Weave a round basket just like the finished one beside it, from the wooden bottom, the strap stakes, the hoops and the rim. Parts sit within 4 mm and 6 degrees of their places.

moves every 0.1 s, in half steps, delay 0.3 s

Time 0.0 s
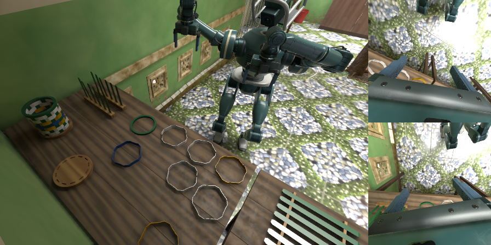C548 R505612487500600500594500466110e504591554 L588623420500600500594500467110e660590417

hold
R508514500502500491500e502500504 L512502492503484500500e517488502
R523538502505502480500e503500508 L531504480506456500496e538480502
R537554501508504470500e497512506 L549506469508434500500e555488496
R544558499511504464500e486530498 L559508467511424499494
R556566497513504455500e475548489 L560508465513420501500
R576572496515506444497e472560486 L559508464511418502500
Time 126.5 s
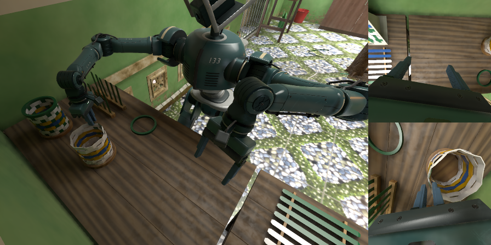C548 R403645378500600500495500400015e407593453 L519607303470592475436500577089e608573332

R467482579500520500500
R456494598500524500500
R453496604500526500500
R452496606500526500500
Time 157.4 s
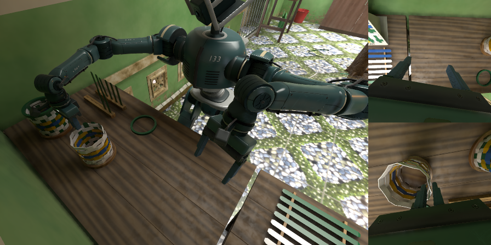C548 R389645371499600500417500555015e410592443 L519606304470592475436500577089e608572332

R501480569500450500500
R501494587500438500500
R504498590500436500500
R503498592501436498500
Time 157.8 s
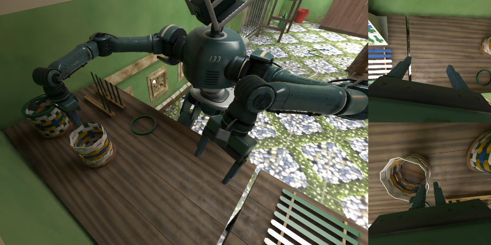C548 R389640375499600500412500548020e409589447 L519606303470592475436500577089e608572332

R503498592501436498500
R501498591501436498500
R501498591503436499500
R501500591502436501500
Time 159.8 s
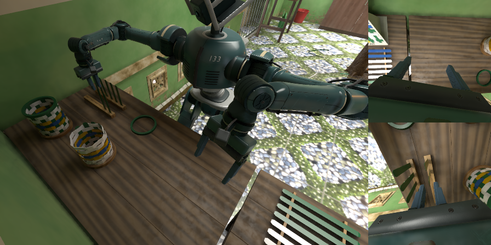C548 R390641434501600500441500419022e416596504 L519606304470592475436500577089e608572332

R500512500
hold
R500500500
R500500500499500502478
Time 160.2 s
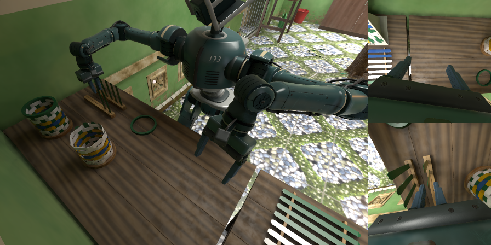C548 R390646434501600500441500419022e416596504 L519606304470592475436500577089e608572332

hold
hold
hold
hold
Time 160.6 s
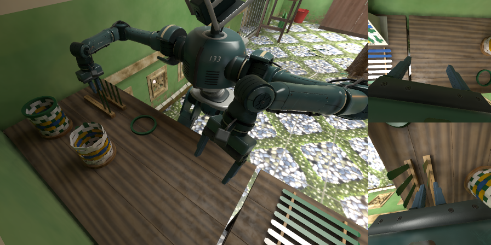C548 R389646434500600499441499419016e416596504 L519606304470592475436500577089e608572332

hold
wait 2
R500496500 L500496500
R500488500e499490497 L500488500e499488502
R501474498e499474497 L500474500e499474502
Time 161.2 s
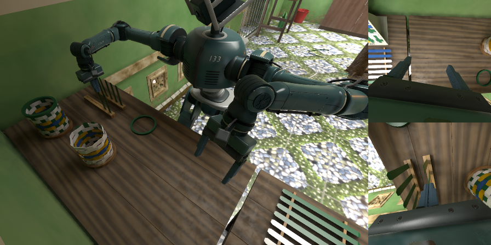C548 R389646434500600499441499419000e416596504 L519606304470592475436500577089e608572332

R501462498e499462497 L500462500e500462500
R500452500e498456499 L500454500e500456500
R501448503e498456499 L500448500e498454499
R500448500e498456499 L500448500e498454499
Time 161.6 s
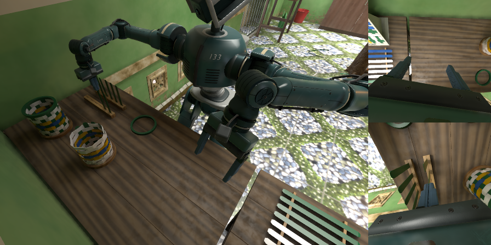C548 R389642434500600499441499419000e416594504 L519602303470592475436500577089e607569332

R500456500e498454499 L500456500e500456500
R500456500e499454497 L500456500e500454500
R500456500e500454500 L500456500e500454500
R500454500e500454500 L500454500e500454500
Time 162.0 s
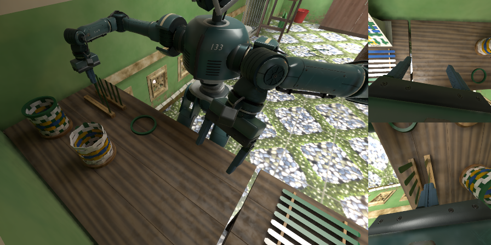C548 R390631434500600499441499419000e416585504 L519591303470592475436500577089e607559332

R500452500e498454499 L500454500e500454500
R500454500e498456499 L500456500e500456500
R500458500e500456500 L500458500e500456500
R500460500e500456500 L499458502e500458500
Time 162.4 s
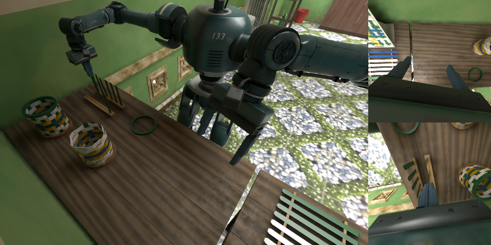C548 R389621434500600499441499419000e416575504 L519582303470592475436500577089e607549332

R500458500e500456500 L500456500e500456500
R500464500e500458500 L500466500e502460501
R500478500e500466500 L500478500e503468499
R500490500 L500490500
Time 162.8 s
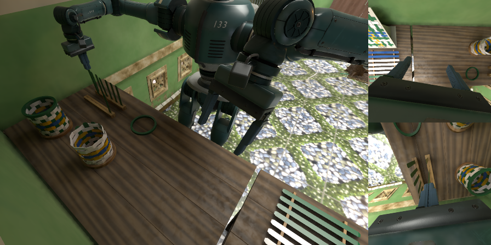C548 R389612434500600499441499419000e416565504 L519572304470592475436500577089e607540332

hold
hold
L500498500
hold
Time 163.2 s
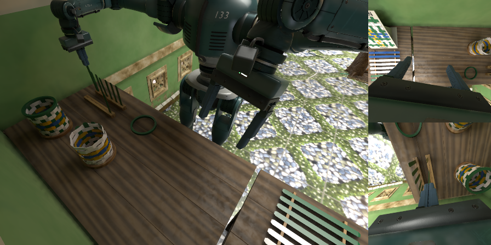C548 R390608434500600500441500419000e416558504 L519568304470592475436500577089e608534332

R500496500500502500500
R498478495500510500500
R498462481500520500500
R497468445501530498500
R495484412500538500500
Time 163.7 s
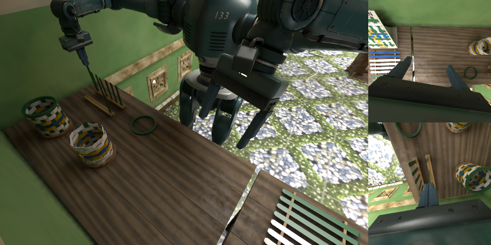C548 R390607434500600499441499419000e416559504 L519568304470592475436500577089e608534332

R494496391502542501500e464482403
R493500384500542500500e469480392
R494500387500542500500e478480392
R493500388499542502500
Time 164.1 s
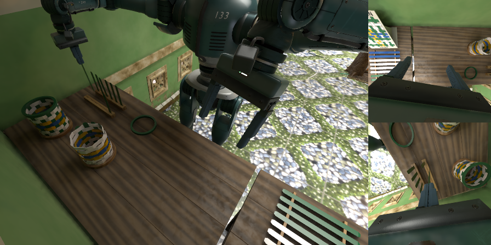C548 R389602423500600500426500433000e412557494 L519568304470592475436500577089e608534332

R491498387499542502500
R492500386499542502500
R493500384499542502500
R494502387499540502500
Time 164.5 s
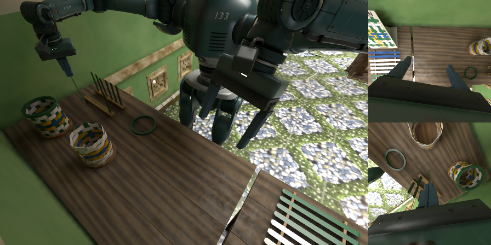C548 R387602399500600500409500459000e407553471 L519568304470592475436500577089e607534332

R494504400497538501500
R495510418497532501500
R495518449499520502500
R499524475
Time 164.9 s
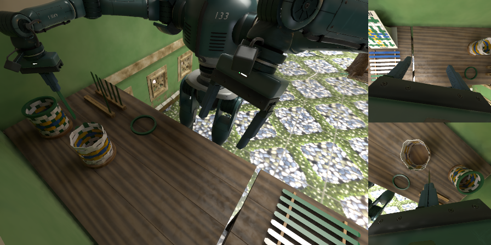C548 R386602375500600501401500489000e409552446 L519568304470592475436500577089e607534332

R498518495
R498508499
hold
hold
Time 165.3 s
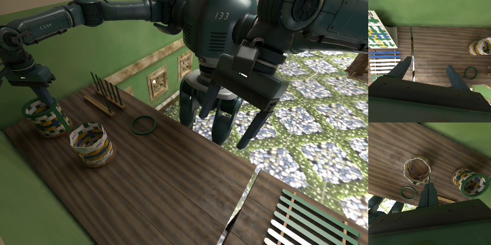C548 R386605362500600500400500505000e414553432 L519568303470592475436500577089e607534332

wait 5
R499502502
R501504503499502497500
R501504503
hold
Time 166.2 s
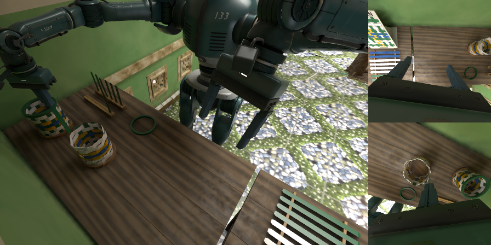C548 R386606362499600500400499505000e414554432 L519568304470592475436500577089e607534332

hold
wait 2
R500502500501498503500
R500504500
hold
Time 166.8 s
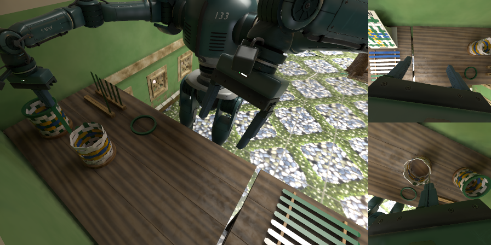C548 R386606363501600500400501506000e414554432 L519568304470592475436500577089e607534332

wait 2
R502502501
R502504501499500497500
R500504500
hold
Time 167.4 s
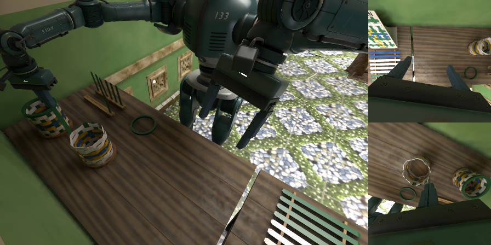C548 R386607363499600500400499505000e414554432 L519568304470592475436500577089e607534332

hold
hold
hold
R498502499
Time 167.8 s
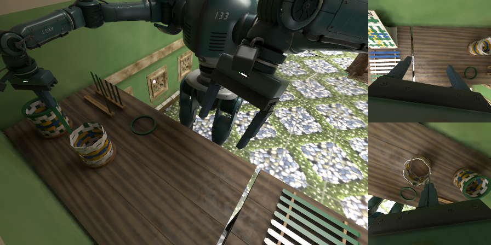C548 R386608363501600500400501505000e414555432 L519568304470592475436500577089e607534332

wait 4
R500502500
hold
hold
hold
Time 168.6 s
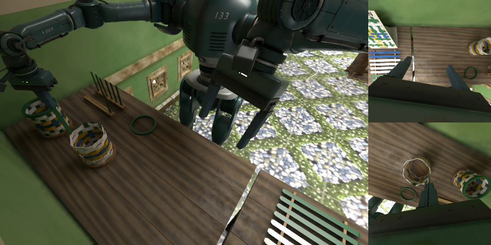C548 R386608363501600500400501505000e414555432 L519568304470592475436500577089e607534332

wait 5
R500502500 L500502500
R500512500e500508500 L500512500e500510500
R500524500e500522500 L500524500e500524500
R498536499e500536500 L500538500e500538500
R499546497e500544500 L500546500e500544500
R500556500e500550500 L500556500e503548499
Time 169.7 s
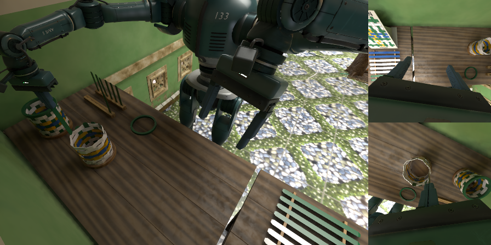C548 R386609363501600500400501505000e414555432 L519569304470592475436500577089e608535332

R500548500e499546502 L500548500e500544500
R500544500e499542502 L500544500e500542500
R500542500e500542500 L500542500e500542500
R500540500e500540500 L500538500e500540500
